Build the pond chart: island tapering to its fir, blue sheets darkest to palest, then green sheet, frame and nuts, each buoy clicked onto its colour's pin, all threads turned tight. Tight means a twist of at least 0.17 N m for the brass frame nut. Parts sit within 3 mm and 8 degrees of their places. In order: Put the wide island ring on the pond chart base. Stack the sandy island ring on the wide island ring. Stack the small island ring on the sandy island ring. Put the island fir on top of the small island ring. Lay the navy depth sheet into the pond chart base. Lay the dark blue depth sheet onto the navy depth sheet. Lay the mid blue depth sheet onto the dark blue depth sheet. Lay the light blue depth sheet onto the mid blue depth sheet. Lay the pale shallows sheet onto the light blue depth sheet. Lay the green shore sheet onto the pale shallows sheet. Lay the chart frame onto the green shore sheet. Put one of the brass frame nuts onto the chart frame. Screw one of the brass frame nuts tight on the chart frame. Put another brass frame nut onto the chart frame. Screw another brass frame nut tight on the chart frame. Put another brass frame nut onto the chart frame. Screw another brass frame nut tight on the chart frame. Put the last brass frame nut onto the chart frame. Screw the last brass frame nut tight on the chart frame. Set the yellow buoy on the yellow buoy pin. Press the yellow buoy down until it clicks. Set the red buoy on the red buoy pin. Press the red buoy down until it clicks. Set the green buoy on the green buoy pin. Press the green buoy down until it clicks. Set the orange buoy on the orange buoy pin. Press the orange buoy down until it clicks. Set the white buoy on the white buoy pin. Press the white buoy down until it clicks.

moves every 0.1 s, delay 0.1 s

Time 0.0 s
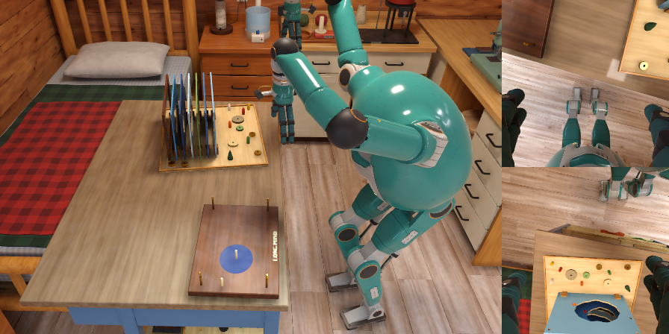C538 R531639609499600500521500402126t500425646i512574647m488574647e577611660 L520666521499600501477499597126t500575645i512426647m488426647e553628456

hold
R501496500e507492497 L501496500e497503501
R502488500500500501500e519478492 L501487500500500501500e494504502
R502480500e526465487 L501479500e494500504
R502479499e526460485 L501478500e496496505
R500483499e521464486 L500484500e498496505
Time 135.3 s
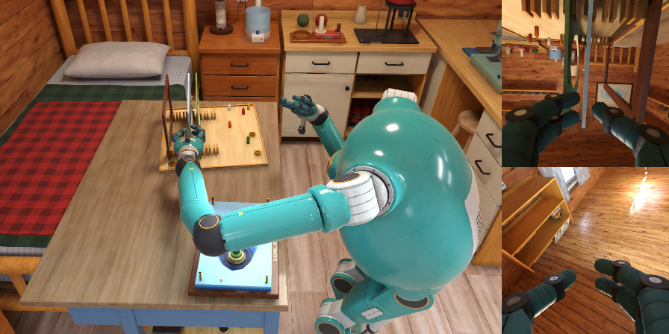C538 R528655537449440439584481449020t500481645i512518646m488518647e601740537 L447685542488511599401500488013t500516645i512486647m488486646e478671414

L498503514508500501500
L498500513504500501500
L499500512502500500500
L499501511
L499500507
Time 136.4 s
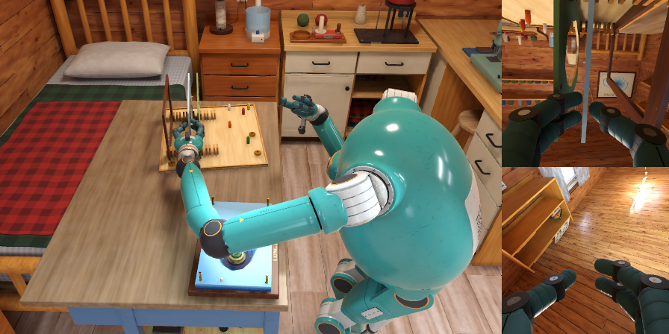C538 R528655537448440439584480449020t500481645i512518646m488518647e601740537 L446686551489501599401500489006t500512645i512490647m488489646e480684423

Lt500495500i500505500m500504500
Lt500500499i500500499
Lt500494497i500505497m500503498
Lt500485492i500512494m500510495
Lt500476487i500518491m500516492
Lt500476486i500519491m500517492
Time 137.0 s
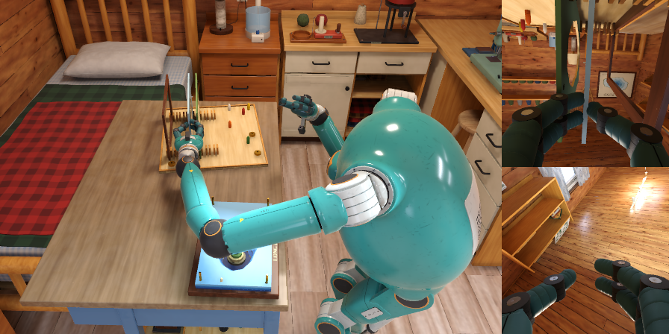C538 R528655537448440439584480449020t500481645i512518646m488518647e601740537 L446686551489501599401500489000t500509645i512492646m488492646e480684423

hold
Li500519491m500517491
hold
L501499494
L501498488
L501498486
L501500487t500483491i500515493m500513494
L501500492t500494497i500505498m500505498
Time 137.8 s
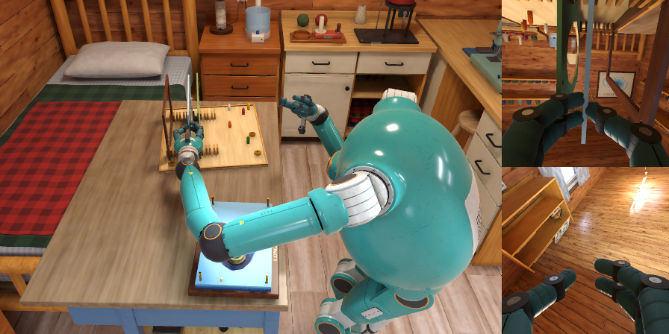C538 R528655537448440439584480449020t500481645i512518646m488518647e601740537 L446686547489501599401500489000t500508645i512492646m488492646e480684419

L500500496t500501500i500499500m500499500
Lt500502500i500498500m500498500
Lt500503500i500497500m500497500
L500501503i500497500m500497500
L500501506t500501500i500504500m500503500
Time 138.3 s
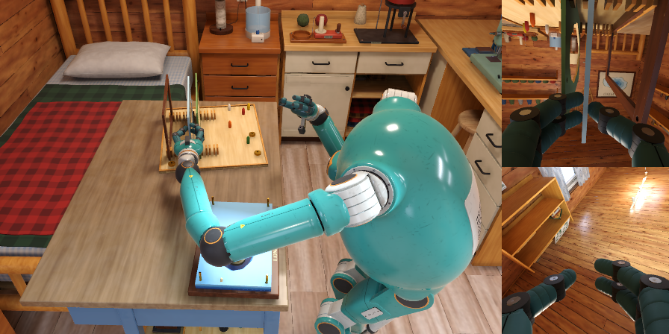C538 R528655537448440439584480449020t500481645i512518646m488518647e601740537 L446686544489501599401500489005t500511645i512490646m488490646e480684417

L500501506
Lt500501500
Li500505500m500504500
Li500499500m500504501
Lt500499500i500501499m500499500
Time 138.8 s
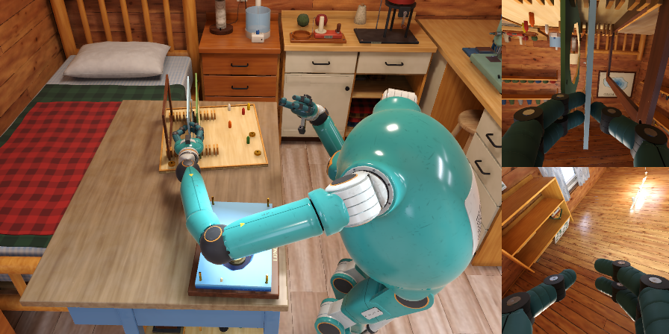C538 R528655537448440439584480449020t500481645i512518646m488518647e601740537 L446686546489501599401500489004t500513645i512493647m488492646e480684419

Lt500490496i500507496m500505497
Lt500481491i500515493m500512493
Lt500476487i500519491m500517491
Lt500478488
hold
Li500519490
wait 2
L500491494500501500500
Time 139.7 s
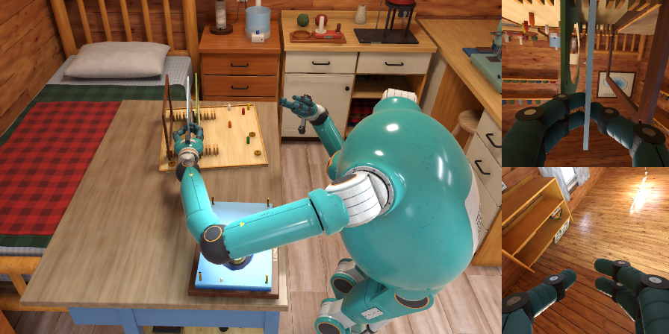C538 R528655537448440439584480449020t500481645i512518646m488518647e601740537 L446686546489501599401500489000t500510644i512494646m488494645e480684419

L500480488500503500500
L501470487500504501500
L501465490500504500500
L501458493500503500500
L501452495
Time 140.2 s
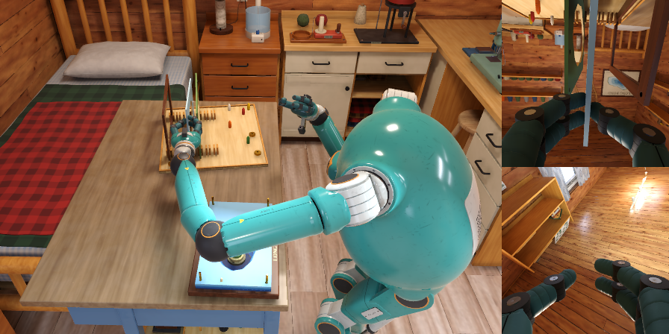C538 R528655537448440439584480449020t500481645i512518646m488518647e601740537 L447675541494501600400500494000t500511644i512495645m488494646e478675414

L500451497500502500500i500517492m500517491
L500451496
L501451490501501501500
L503451483501501501500
L504449475e509461479
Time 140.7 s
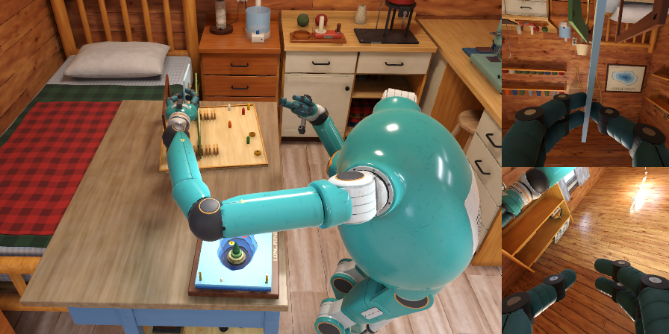C538 R528655537448440439584480449020t500481645i512518646m488518647e601740537 L447648538497501600400500497000t500511644i512495645m488494646e477654411

L505449469e513462474
L505450467e515467474
L505452467e516473477
L505450466e516476479
L505451466
